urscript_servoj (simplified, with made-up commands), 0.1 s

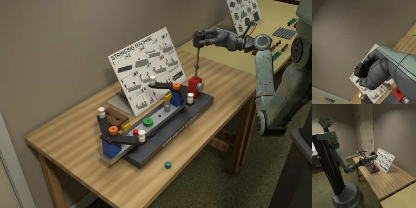R joints 11 16 115 75 -79 46, 595 160 332, -13 99 -3, 99 13 -9, 40, tips 14 27 148, 27 85 150, 5 87 150, -16 74 145. Torso joints 561. Base. Camera -584 579 895, 79 -15 -59, -19 -98 1
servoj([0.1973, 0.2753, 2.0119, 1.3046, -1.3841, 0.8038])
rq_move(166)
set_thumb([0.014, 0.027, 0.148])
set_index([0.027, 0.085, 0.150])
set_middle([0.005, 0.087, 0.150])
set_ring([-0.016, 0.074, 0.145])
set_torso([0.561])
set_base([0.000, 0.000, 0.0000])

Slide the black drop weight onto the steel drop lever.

servoj([0.1987, 0.2693, 2.0077, 1.3073, -1.3825, 0.7929])
rq_move(199)
set_thumb([0.021, 0.061, 0.137])
set_index([0.026, 0.062, 0.143])
set_middle([0.005, 0.074, 0.146])
